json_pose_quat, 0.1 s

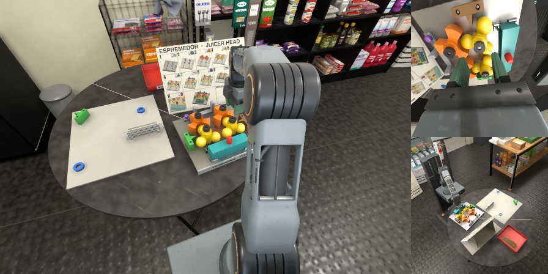R 521 -164 178, 0 0 -100, -100 -8 0, 46. Base. Head -20 49. Camera 13 140 665, 62 -23 -75, -34 -94 0
{"arm": {"position": [0.521, -0.164, 0.178], "rotation": [0.000, 0.735, -0.678, -0.001], "gripper": 0.046}, "base": [0.000, 0.000, 0.000], "head": [-0.351, 0.851]}

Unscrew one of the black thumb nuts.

{"arm": {"position": [0.521, -0.164, 0.174], "rotation": [0.000, 0.726, -0.688, -0.001], "gripper": 0.049}, "head": [-0.354, 0.850]}
